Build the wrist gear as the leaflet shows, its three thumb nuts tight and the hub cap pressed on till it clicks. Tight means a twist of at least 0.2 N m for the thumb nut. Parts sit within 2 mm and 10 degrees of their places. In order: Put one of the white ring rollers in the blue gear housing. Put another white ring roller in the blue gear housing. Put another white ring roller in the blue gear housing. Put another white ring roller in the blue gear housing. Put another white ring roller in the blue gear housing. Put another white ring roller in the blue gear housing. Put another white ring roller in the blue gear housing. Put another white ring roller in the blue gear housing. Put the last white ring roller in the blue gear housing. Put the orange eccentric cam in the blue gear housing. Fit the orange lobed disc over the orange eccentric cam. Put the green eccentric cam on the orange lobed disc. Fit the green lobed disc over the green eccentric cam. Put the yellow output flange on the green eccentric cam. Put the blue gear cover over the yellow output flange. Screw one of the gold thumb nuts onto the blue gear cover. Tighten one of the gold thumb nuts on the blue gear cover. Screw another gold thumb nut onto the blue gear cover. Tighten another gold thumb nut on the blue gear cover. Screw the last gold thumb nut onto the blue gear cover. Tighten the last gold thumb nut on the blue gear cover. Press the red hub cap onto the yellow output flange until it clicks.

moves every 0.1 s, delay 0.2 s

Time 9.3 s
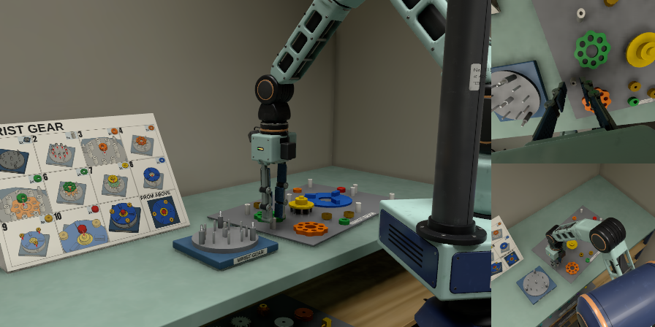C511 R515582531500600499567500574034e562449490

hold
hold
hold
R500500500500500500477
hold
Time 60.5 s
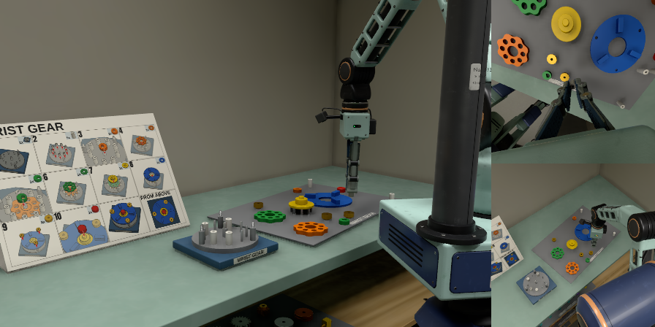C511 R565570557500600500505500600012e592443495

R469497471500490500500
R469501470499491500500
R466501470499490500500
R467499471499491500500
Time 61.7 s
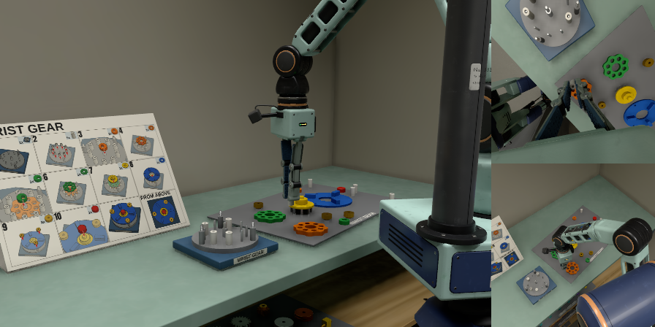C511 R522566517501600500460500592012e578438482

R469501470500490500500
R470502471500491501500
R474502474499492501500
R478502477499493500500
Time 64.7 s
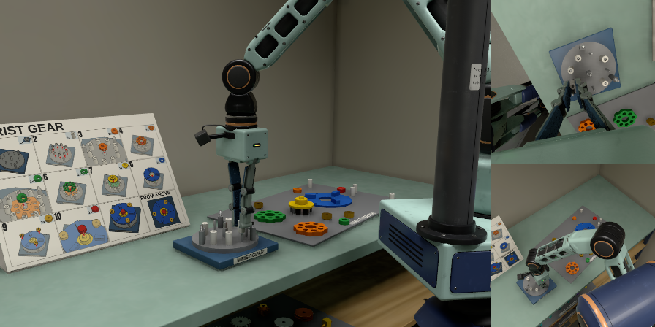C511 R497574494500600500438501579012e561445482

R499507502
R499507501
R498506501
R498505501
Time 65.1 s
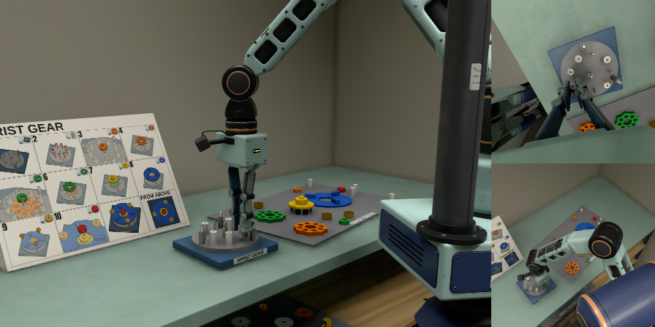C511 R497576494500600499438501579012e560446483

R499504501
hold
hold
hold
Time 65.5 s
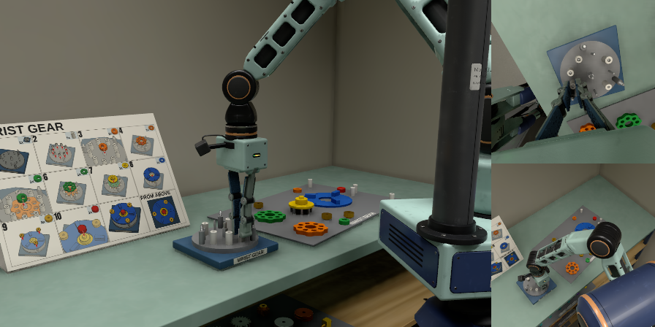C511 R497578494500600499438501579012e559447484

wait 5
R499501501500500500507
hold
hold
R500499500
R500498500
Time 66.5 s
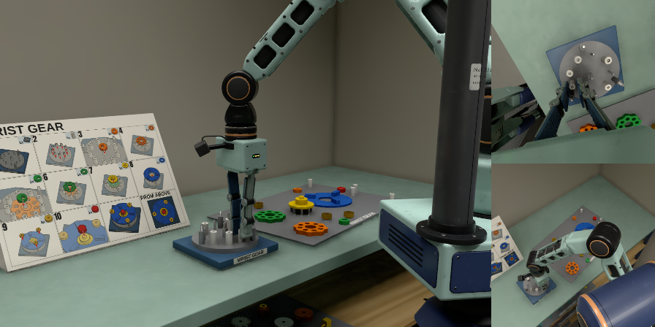C511 R497579495500600499438501579020e559447484

R500496500
R500492500
R500487500
R500484500
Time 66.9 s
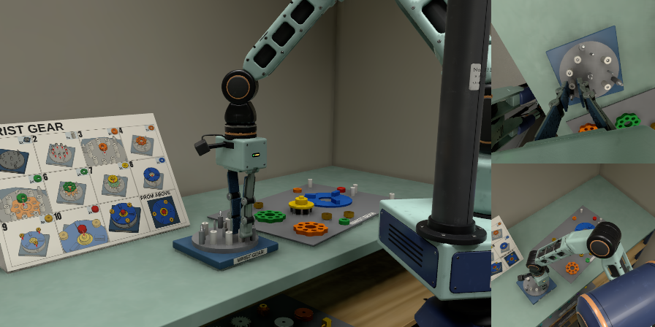C511 R497578495500600499438501579020e559447484

R499483500
R500485500
R500489500
R501493500
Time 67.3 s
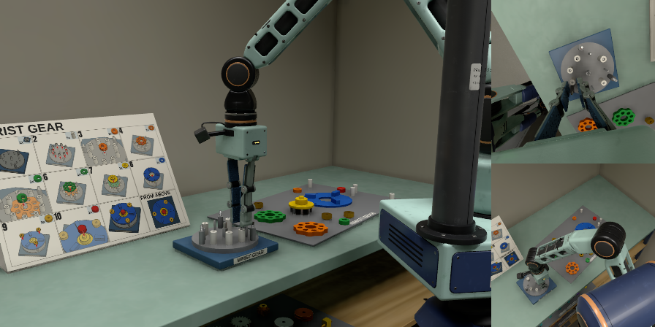C511 R497571495500600500438500579020e562444482

hold
hold
hold
R505500504500500500510
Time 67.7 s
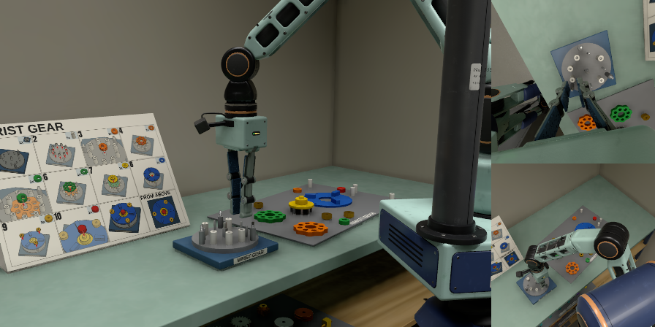C511 R497568495500600500438500579020e564443481

R511499510500501500500
R519498517500503500500
R525498523500505500500
R531500528500506500500
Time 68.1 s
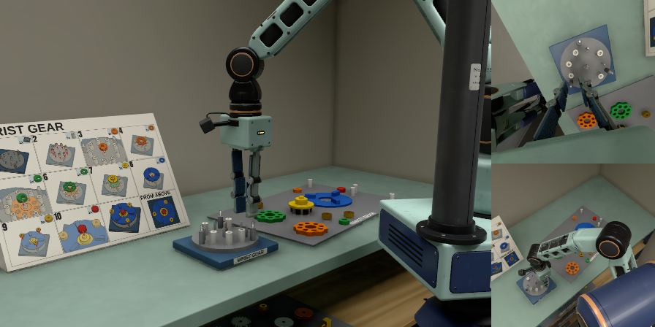C511 R500568498500600499439501579030e565442481

R534501530500506500500
R534500530500506500500
R532499530501506500500
R532500531500506499500
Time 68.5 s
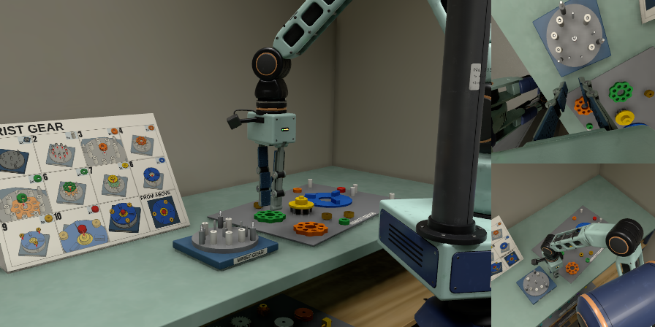C511 R514567510500600499446500584030e573440482

R532501530500506499500
R533501530500506500500
R533499529500506500500
R533499530500506499500
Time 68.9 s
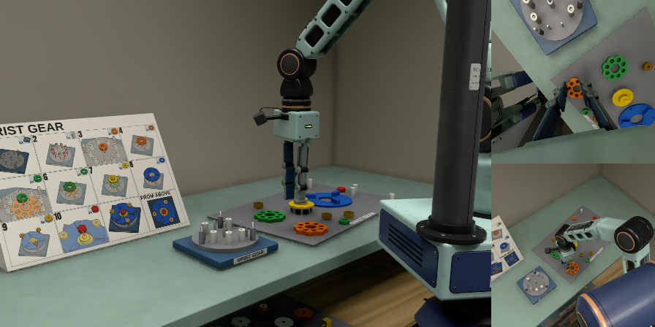C511 R528568523500600499455500589030e580439484

R534500532501506499500
R534500531501506500500
R535499530500506500500
R534499531500506500500
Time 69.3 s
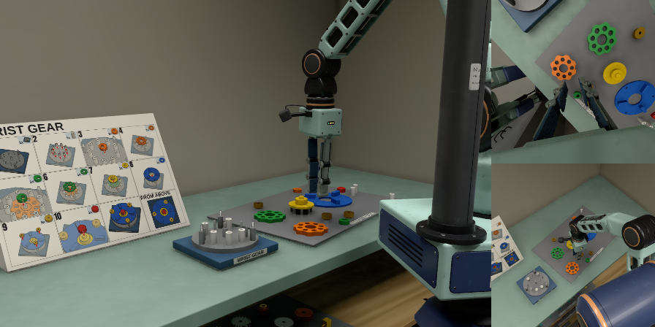C511 R545567538500600500464500593030e588439488

R533501532501506499500
R533502533501506499500
R533503532500505500500
R533503531500505500500
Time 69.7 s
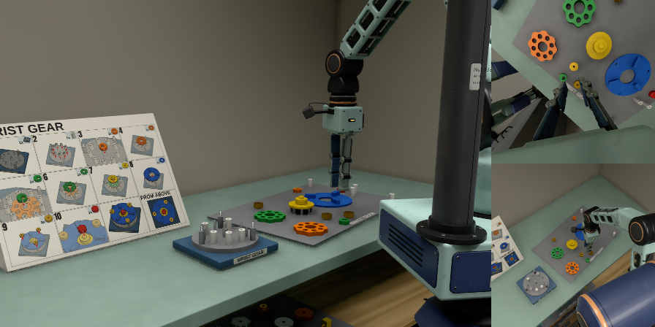C511 R560567552500600500473500596030e594442493

R531503528501505500500
R530504527501505499500
R529506526500504499500
R528507524500504500500
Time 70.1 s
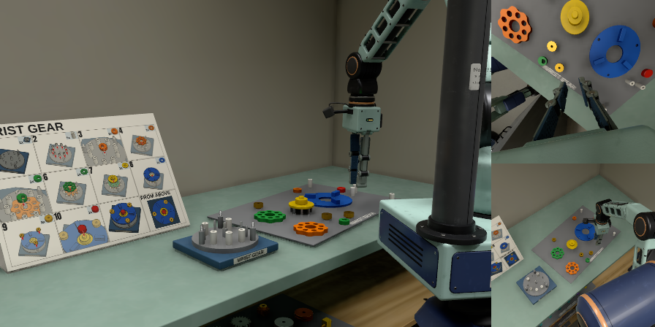C511 R574569565500600500480500598030e599446500

R529507523501504500500
R529507523501504500500
R528508523501504500500
R528507524500504500500
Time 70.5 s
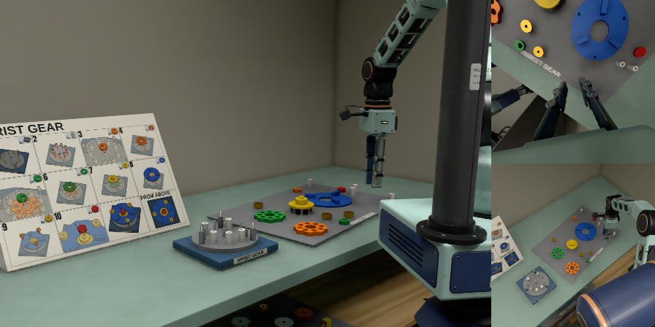C511 R585571574500600499485501599030e603450504

R526506523500504500500
R521507520
R515510515501502499500
R509512509
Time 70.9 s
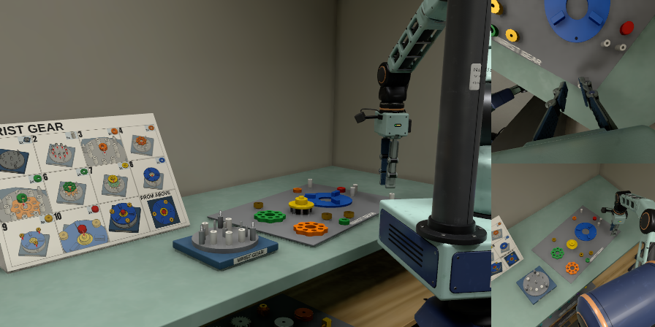C511 R598575585499600499491501600030e609459512

R504514503
R501514500
R500514499
R500510499
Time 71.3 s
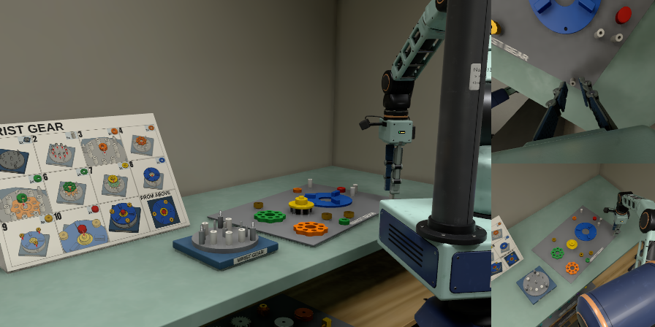C511 R601580588500600499492501600030e609462515

R500506499
hold
hold
hold
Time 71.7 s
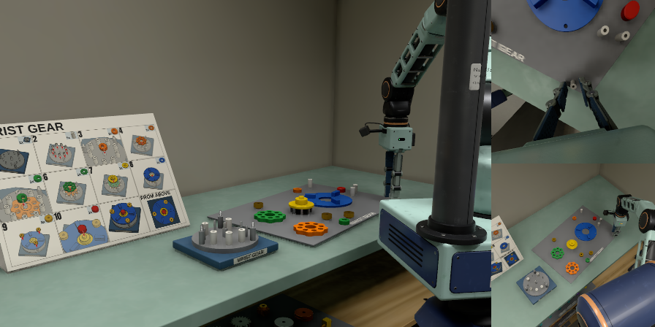C511 R601584587500600500492500600030e610464516

R500500500500500500481
hold
hold
hold
hold
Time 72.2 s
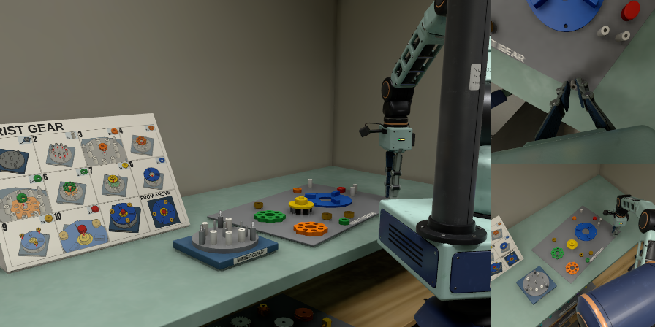C511 R601584587500600500492500600013e609464516

hold
R500500500500500500497
R500500500500500500497
R500500500500500500497
R500500500500500500497
R500500500500500500497
R500500500500500500497
R500500500500500500497
R500500500500500500497
R500500500500500500497
R500500500500500500497
R500498500500500500497
R499495501500500500497
R498489500500500500497
R496483498500500500497
R491480494500498500497
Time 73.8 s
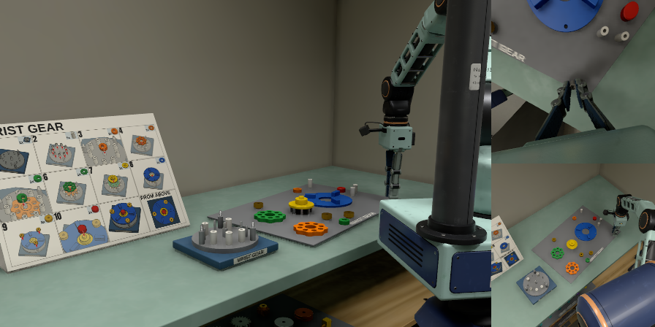C511 R600583587500600500492500600013e609463516

R482480489500496500506
R474480483500494500500
R470482478499493500500
R467485477499492500500
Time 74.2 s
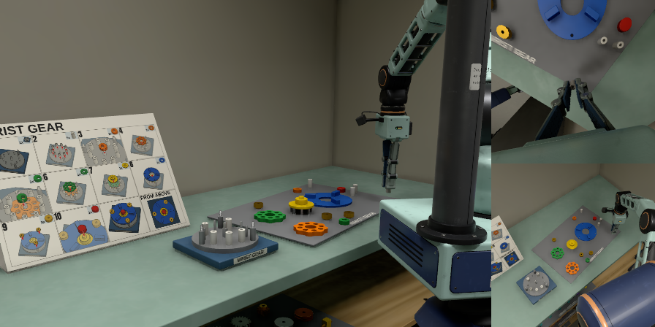C511 R594574584500600500488500599013e606455509

R463488477499492500500
R463491476499493500500
R462493475499493501500
R462495475500493501500
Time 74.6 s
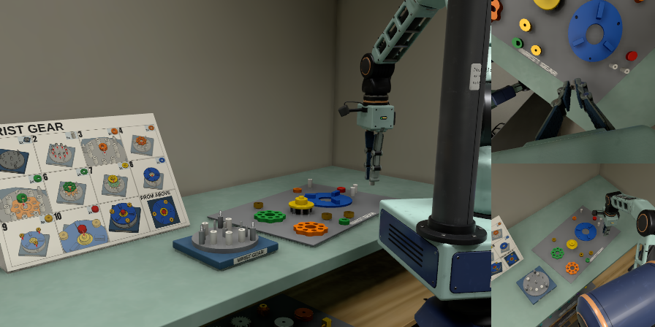C511 R579568574501600500477500597013e601449503

R462498476500494500500
R464500476499494500500
R464500476499494500500
R466500477500494500500
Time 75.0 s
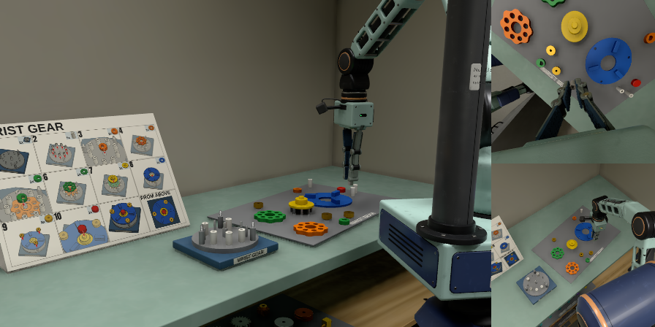C511 R565566564500600500468500595013e596446499

R465501476500494501500
R465501476500494501500
R464500475499494500500
R464499475499494500500
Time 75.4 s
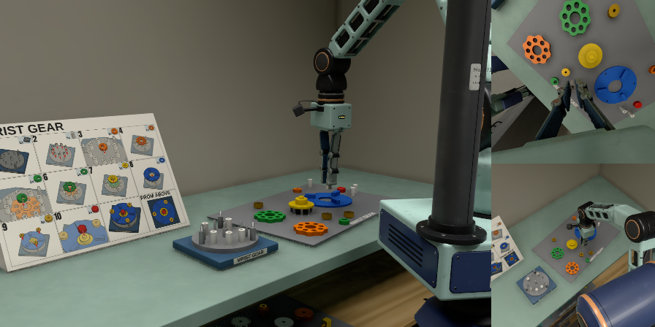C511 R547566552500600500458500591013e588444495

R463499475500494501500
R464499477500494501500
R463499478500494500500
R462499478500494500500
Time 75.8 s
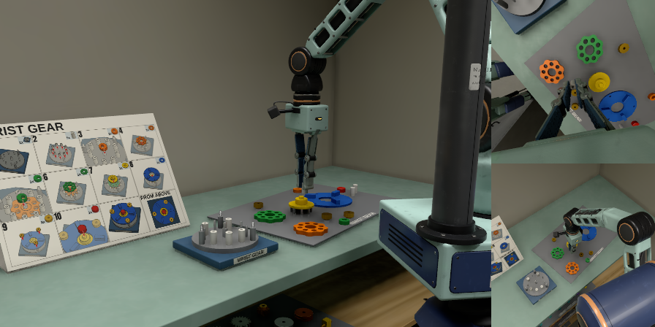C511 R531566541500600500450500587013e582444493

R462498478500494500500
R463499477500494501500
R462500476500494501500
R463500475500494500500
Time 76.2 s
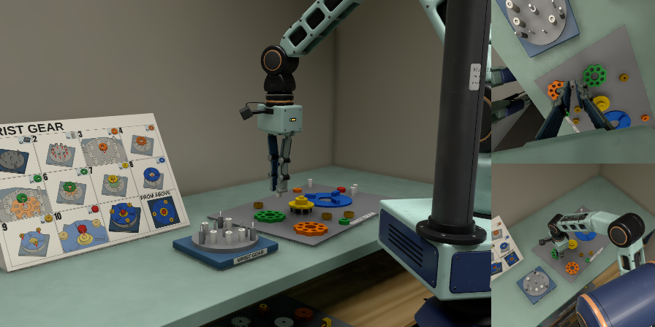C511 R516565533500600500443500582013e576445492

R464498475500493500500
R465499475500494501500
R464500476500494501500
R466501478500494501500
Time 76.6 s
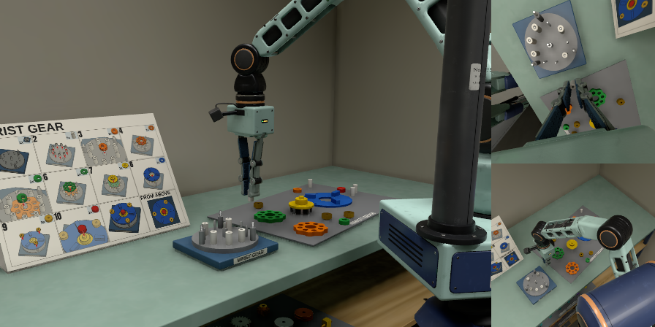C511 R500565522500600500435500576013e567447491

R472503481500495500500
R480505485500497500500
R487507491500498501500
R494509497
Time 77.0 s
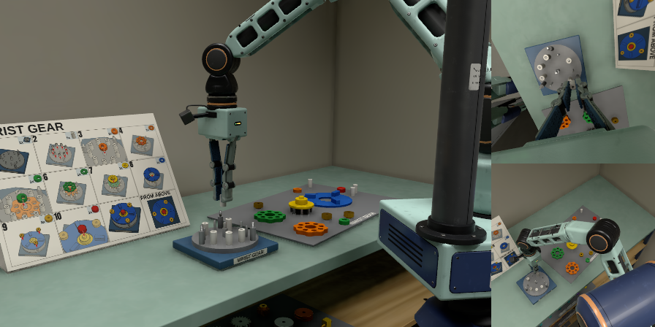C511 R484566511500600500429500570013e556452490

R499509500
R500508501
R500505500
R500503500
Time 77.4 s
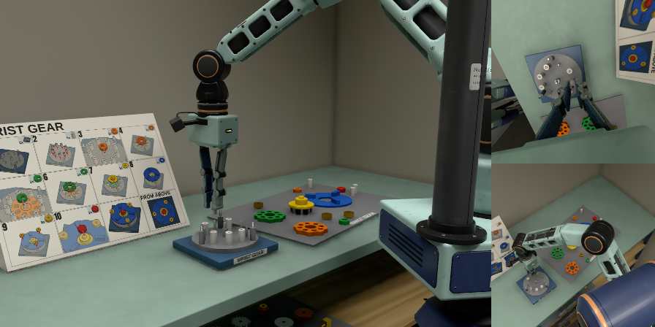C511 R482569510499600500428500569013e555454491

hold
hold
R500500500500500499500
hold
